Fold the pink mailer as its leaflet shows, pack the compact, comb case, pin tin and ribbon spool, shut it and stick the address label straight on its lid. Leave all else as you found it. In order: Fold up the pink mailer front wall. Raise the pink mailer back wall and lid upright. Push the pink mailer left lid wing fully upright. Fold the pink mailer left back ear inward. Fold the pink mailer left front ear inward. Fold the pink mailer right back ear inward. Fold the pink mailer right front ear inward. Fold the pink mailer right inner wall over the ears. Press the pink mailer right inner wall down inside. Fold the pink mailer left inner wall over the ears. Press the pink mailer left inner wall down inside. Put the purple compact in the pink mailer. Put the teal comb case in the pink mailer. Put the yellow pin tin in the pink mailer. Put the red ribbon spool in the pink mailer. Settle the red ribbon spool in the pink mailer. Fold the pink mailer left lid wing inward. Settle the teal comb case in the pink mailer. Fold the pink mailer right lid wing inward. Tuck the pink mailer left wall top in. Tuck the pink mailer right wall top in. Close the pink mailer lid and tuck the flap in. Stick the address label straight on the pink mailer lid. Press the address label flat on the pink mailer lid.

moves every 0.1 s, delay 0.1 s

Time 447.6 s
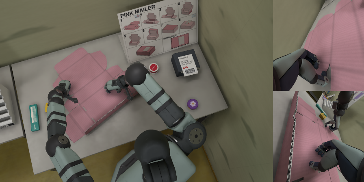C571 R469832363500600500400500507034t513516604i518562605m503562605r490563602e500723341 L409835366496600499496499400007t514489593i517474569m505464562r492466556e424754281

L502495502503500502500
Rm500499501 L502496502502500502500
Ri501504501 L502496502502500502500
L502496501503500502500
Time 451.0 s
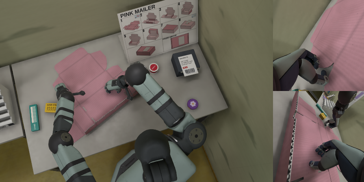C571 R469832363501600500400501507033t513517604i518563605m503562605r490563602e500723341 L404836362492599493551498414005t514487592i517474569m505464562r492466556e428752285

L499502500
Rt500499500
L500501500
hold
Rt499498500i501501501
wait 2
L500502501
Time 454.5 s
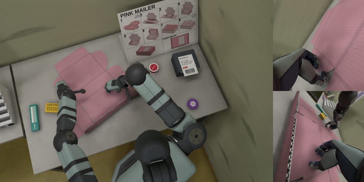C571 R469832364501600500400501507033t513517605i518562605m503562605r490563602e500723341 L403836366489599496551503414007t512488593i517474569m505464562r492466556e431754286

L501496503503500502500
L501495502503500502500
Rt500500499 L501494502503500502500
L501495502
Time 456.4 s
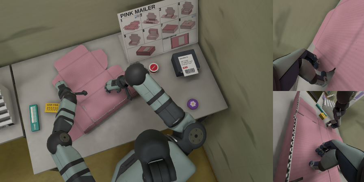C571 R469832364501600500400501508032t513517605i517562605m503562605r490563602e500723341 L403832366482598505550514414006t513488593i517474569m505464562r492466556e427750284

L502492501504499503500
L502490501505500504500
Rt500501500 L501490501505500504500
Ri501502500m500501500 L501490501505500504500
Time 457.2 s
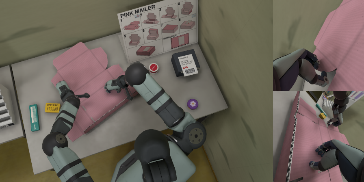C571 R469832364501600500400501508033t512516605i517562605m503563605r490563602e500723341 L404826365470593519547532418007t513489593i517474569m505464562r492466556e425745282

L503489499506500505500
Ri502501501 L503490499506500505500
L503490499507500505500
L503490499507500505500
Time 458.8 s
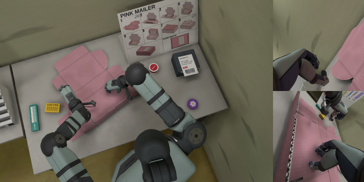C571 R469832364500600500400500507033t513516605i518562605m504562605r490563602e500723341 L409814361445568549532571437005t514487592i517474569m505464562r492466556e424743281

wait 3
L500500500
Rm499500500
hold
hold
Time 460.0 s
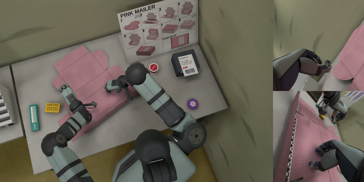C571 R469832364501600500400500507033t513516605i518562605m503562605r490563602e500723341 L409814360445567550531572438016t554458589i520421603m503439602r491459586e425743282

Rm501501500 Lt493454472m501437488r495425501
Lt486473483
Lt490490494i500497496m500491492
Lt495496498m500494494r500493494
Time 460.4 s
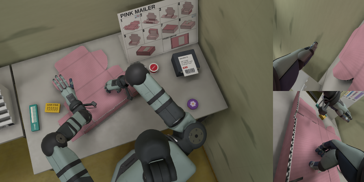C571 R469832364501600500400501507033t513516605i518562605m504563605r490563602e500723341 L409814360445567550531572438023t549414562i522380583m504376590r485385588e425743282

Lt500506506i499506506m500499499r500496497
Lt501507507i499504505
Rt501501500m500500501 Lt505506504i499504504
Lt502503498i499504505
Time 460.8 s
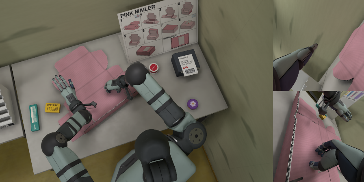C571 R469832364501600500400501507033t513516605i518562605m504563605r490563602e500723341 L409814360445567550531572438027t550419568i521385587m504374589r485380584e425743282

Lt502503496
Lt502503497
Rm499499500 Lt501505498i500501501
Lt497505500
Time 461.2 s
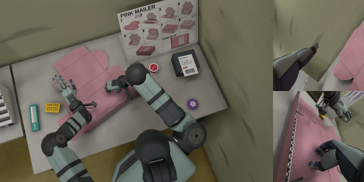C571 R469832364500600500400500507033t513516605i518562605m504562605r490563602e500723341 L409814360445567550531572438028t552422564i521388591m504374589r485381585e425743282

Lt493504501
Lt493503500
hold
hold
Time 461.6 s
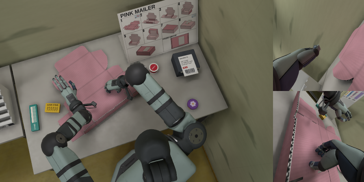C571 R469832364501600500400500507033t513516605i518562605m503562605r490563602e500723341 L409814360445567550531572438033t544427564i521388591m504374589r485381585e425743282

Ri500501500 L496503496496504497500
Rt501502499 L493505491492508495500
L491505489490510494500e505472498
Rm501500501 L492505488490510493500
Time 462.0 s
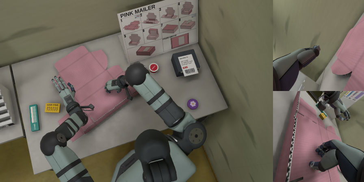C571 R469832363501600500400501507032t513517604i517562605m503562605r490563602e500723341 L407816357453574548529564429033t543427564i521388591m504374589r485381585e426735281

Rt501501500 L492505487491510493500
L492505487491510493500
Ri501501501 L493505488490510493500
Rt500500501 L493505489490510493500
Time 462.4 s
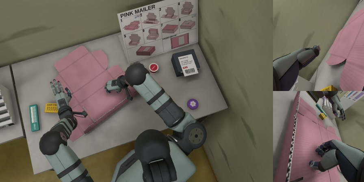C571 R469832364501600500400501507032t513518604i518562605m503562605r490563602e500723341 L404819352468585543523550417033t543427564i521388591m504374589r485381585e429727280

Rt500499501i501501502 L493506490490510493500
Rm501501502 L491506490491510493500
L491505490491510493500
Ri501501501 L491505490490510493500
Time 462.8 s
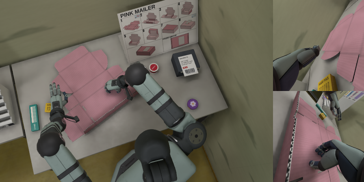C571 R469832364500600500400500507032t513517605i518562606m504561606r490563602e500723341 L401821347483593534514536408033t543427564i521388591m504374589r485381585e426726278

Rt499499500 L492506490490510493500
L493509490491510493500
Rt499498500 L494513492491510494500
Rm500502500 L494515494490510494500
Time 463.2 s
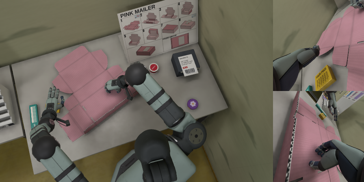C571 R469832364500600501400500508032t513517605i518562606m504561606r490563602e500723341 L398825342496598522503522402033t543427564i521388591m504374589r485381585e422729276

L494516495490510494500
Ri500502500m500503500 L494517496491510495500
L495520498494509496500
L496522501497507498500
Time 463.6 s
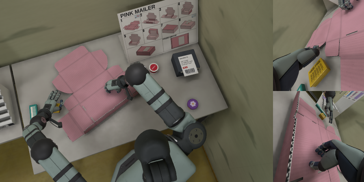C571 R469832363501600500400501508033t512517604i517562605m503563605r490563602e500723341 L396833340505599509489510401033t543427564i521388591m504374589r485381585e418739275

L498515502
Ri501501501 L499505501500501500500
L501500501
Rm500501501
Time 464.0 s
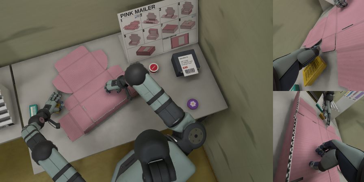C571 R469832363501600500400501507033t512517604i517562605m503563605r490563602e500723341 L395837340506599508486509401033t543427564i521388591m504374589r485381585e416745275

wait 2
Ri501501502 L501500502
Rm500501502 L501501504500501500500
L501502505501502500500
Rt501500500 L500502505
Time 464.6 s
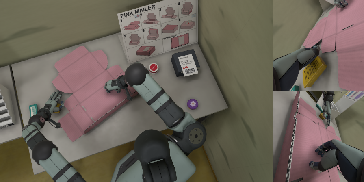C571 R469832363500600500400500507033t512516605i517562606m503562606r490563602e500723341 L395837342506599508485509402033t543427564i521388591m504374589r485381585e417746275

Rt500501500 L500501506501501500500
Rt500501500i502502500 L501502506501501499500
Rm500502500 L501503506502501499500
Ri502503500 L500502506502502500500m500499499
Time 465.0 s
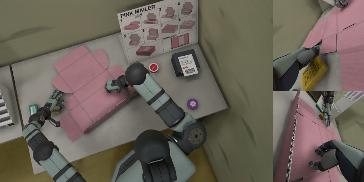C571 R469832363500600500400500507033t513516605i517561606m504562606r490563602e500723341 L395838344507599510483511402033t543427564i521388591m504375590r485381585e416750275

L501502505m500498498
L501502505501501500500m500498497
L501502506501501500500m500497496
L501502506501502500500m501497495
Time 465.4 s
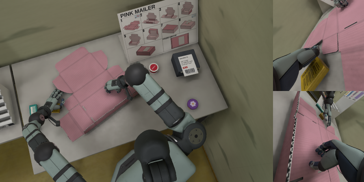C571 R469832364501600500400501508033t513517604i518562605m504563605r490563602e500723341 L395839346508599512481513403033t543427564i521388591m503375589r485381585e416753274

L501501506501502500500
L502500506501502500500m502499499
L501499507501502500500m501503504
L501500507500502500500m501504505
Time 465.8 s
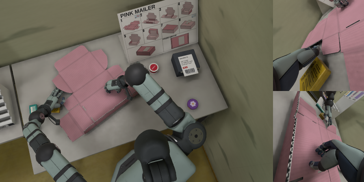C571 R469832364501600500400501508033t513517604i518562605m504563605r490563602e500723341 L395839349508599513479515403034t543427564i521388591m504373587r485381585e416758274

Rt500499500m499500501 L501501506500502500500m500504505
L501500505501502500500m499504505
L500500503m499501502
Lm499497497
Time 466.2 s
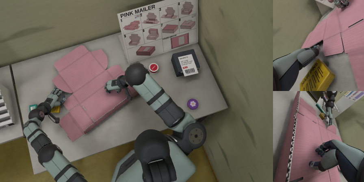C571 R469832363501600500400501507033t513516604i518562605m503562605r490563602e500723341 L395839351509599514476515404031t543427564i521388591m504378593r485381585e416763273

Ri502502501 Lm498494494
Lm499496495
Ri502502502 Lm499496495
Lm501496495
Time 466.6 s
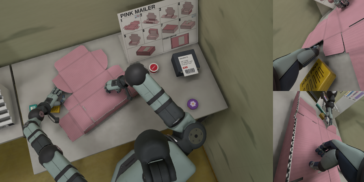C571 R469832363501600500400501507033t513516604i518562605m503562605r490563602e500723341 L395840351509599514476516404033t543427564i521388591m503375589r485381585e416763273

Lm502497495
Lm503498497
Rm500501501 Lm503501500
Lm501503504
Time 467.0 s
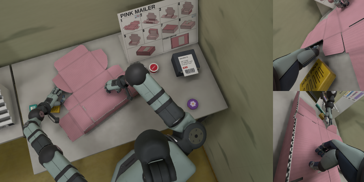C571 R469832364500600500400500508033t513516604i518562606m503562606r490563602e500723341 L395840351509599514476516404034t543427564i521388591m505372585r485381585e416763273

Ri501503501 L502499501501501501500m500504505
L501497504503502502500m498504505
L501495506505503502500m497504505
Ri501503500 L501493505506504501500m497501502
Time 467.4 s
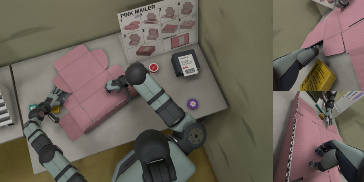C571 R469832364500600500400500508033t513516604i518562606m503562606r490563602e500723341 L395839352507598517474518405032t543427564i521388591m504377592r485381585e416764273

Rm500501500 L502491504507506500500m499498498
L502489503506507499500i500499499m501497496
L501488502504506499500i500498498m502496495
Rt500501500i501503501 L501487501503507499500i501497497m501496495
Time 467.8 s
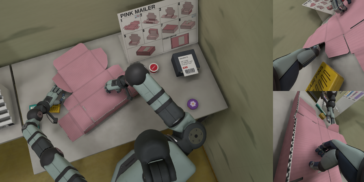C571 R469832364501600500400501508033t513516604i518562605m503562605r490563602e500723341 L395835354510596524466526410031t543427564i521390592m503377593r485381585e416771270

L501487500503507499500i501496496m501496495
L501487498502507499500i501495496m500496495
Rm501501501 L502486499501508500500
L503486499501509500500i500497498m500496495
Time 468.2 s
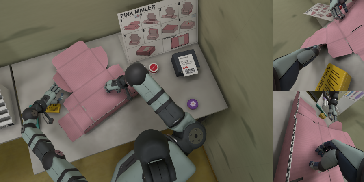C571 R469832364501600500400501508033t513516604i518562605m503562605r490563602e500723341 L395830354513595527457530415033t543427564i521388591m503375591r485381585e417773270

L504487498500509500500i500496497m500496495
L504488498500509500500
L505488498500509500500i501496496m501496495
L506487497500509500500i502496496m501496495
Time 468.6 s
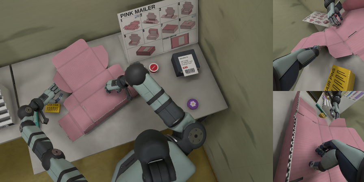C571 R469832364501600500400501508033t513516604i518562605m503562605r490563602e500723341 L396825353517595525447530421033t543427564i520389592m503374589r485381585e417771271

L506488497500508500500i503496496m502496495
Ri500503501 L505493498i504496496
L504497499500502500500i504496496m503496495
hold
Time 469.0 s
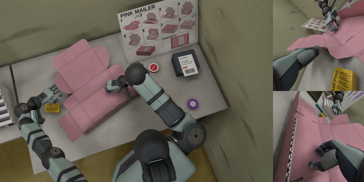C571 R469832364501600500400501508033t513516604i518562605m503562605r490563602e500723341 L396821352519595524440530426032t543427564i521390592m504373589r485381585e417769271

L504500500m502496495
Rt500501501i500503502 Li501496496m501496495
Li500496496m499496495
Rm500501501 Li499496496m498496495
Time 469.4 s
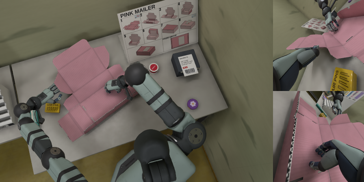C571 R469832363501600500400501507033t512516605i517562605m504562605r490563602e500723341 L396821352519595524440530426033t543427564i522390592m505372588r485381585e417770272

Rt501501500i501503501 Li499496496m498496495
L504499499500502500500i499496496m499496495
L505495497499505500500m501496495
R505513498 L506491495498507501500i501496496m504496495e497491500
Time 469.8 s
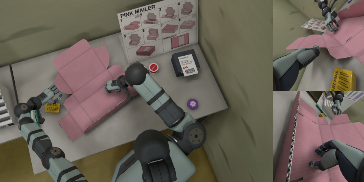C571 R469832363501600500400501507033t512517605i517562606m504563606r490563602e500723341 L397821352520595523439530427034t543427564i519390592m501370585r485381585e417769272

Rt502501499i502503500 L507489494498508501500i503496496m507497495
Rm499500500 L508489492499509501500i504496496m509497495e493486497
R506513497 L510490491499509501500i505496496m509497495
Ri502504501 L511490490499509501500
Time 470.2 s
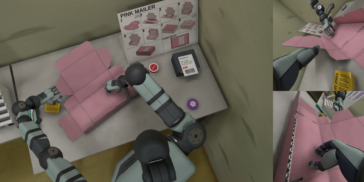C571 R469832363501600500400501507033t513517604i517562605m504562605r490563602e500723341 L399817349521596519431528434035t543427564i521389592m506369583r485381585e414763270

L512491489500509501500m502497495
Rt501500500 L513492489500509500500i501496496m495498498
L513494488500508500500i499496496m490500500
L513495487500507500500i499496496m494503504
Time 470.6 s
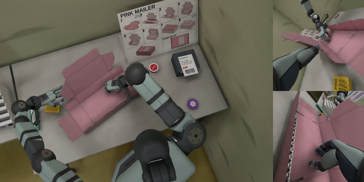C571 R469832363501600500400501507033t513517604i518562605m503562605r490563602e500723341 L403813344522596516423528443037t543427564i521389592m506366579r485381585e410757267

Rm500500501 L514497486500506500500i499496496m499505507
L514499486500505500500i502496496m502506507
Rt500499501 L514500487500505500500t500500499i504496496
Ri502503502 L512501489t500499499i507496496
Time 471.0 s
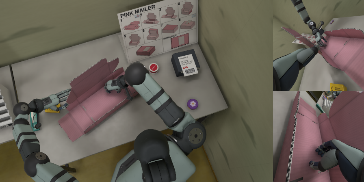C571 R469832363501600500400501507033t513517604i518562605m503562605r490563602e500723341 L408812339523596515419528449034t543427564i518389591m503372587r485381585e407749264

L507500494500502500500t501499499i509496496m500502502
Li508497496m500501501
Lt500501500i506496496
Rm499500501 Lt499501501i501496496
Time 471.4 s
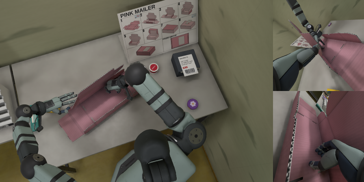C571 R469832364501600500400501508033t513517605i518562606m503562606r490563602e500723341 L410812336524596514417528451032t544426563i525388591m504374589r485381585e407747263

Li496496496
Rt499499499 L501500500i492496496
Ri501504500 Li492496495
Rt499500499m500501500 Li494496495
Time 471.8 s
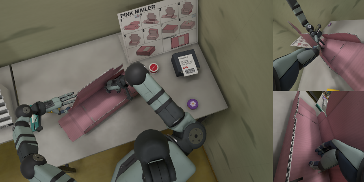C571 R469832364500600500400500508033t513516605i518562606m503562606r490563602e500723341 L410813336524596514417528451034t543427564i518386589m504374589r485381585e407748263

Li500496496
Li504496496
R505513497
Rt500500501 L496499505500499500500
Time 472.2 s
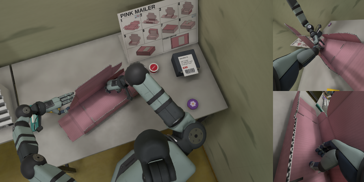C571 R469832363501600500400501508033t512516604i518562605m503562605r490563602e500723341 L410813336524596514418528451035t543427564i515384586m504374589r485381585e407748263

L487498512500497501500
L483501516499495501500t501499499
L485504518499494500500t501499498
L486506517500493500500t501499498i501497497
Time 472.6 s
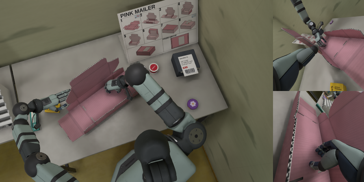C571 R469832363501600500400501507033t512517605i518562605m503562605r490563602e500723341 L404812341523596515420527446035t544427563i517383586m504374589r485381585e410757267

Rt501500500 L486507516500493501500i501497497
L490506511500495501500i501497497
Ri501503502 Lt501500500i501498498
L501500500500499500500t502500501i501498498
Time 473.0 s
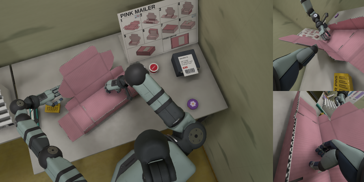C571 R469832364501600500400501507033t512516605i518562605m503562605r490563602e500723341 L399815347521596517425527440036t544426562i518381583m504374589r485381585e417765273

Lt502500501
Li502498497
Lt499500499
Ri501504501m501501501 Li501498497
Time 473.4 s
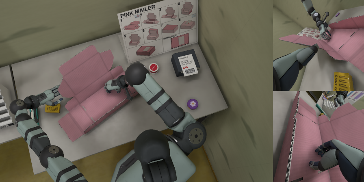C571 R469832363500600500400500507033t513516605i518562606m503562605r490563602e500723341 L399815347521596517425527439036t546426562i519380583m504374589r485381585e417765273

Rt499500500 Li501497496
L502499499
Lt501500501i502497496
hold
hold
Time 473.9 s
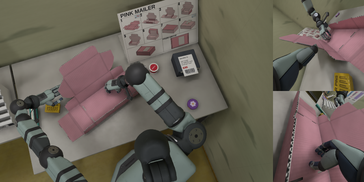C571 R469832364500600500400500508033t513517605i518562606m504562606r490563602e500723341 L400815347521596517425527439036t545426562i519380582m504374589r485381585e416765272

R513505502499503496500t500498500i500506500m500503500r500502500 Lt499500499i501497496
R521498508499507496500t500495500i500511500m500507500r500505500 Li501497496
R526496515500509496500t500492500i500511499m500510500r500508500
R528497517500510498500t500490500i500511499m500512500r500510500 Li501498497
